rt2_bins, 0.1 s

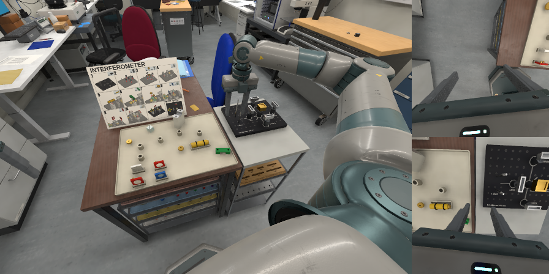R 545 -437 884, 0 0 -100, -36 -93 0, 59. L 562 330 937, 0 0 -100, -1 -100 0, 128. Camera 123 -41 1338, 58 -34 -74, -50 -86 0

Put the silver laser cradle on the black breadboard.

0 139 140 128 128 128 121 144 128 128 128 128 128 128 0
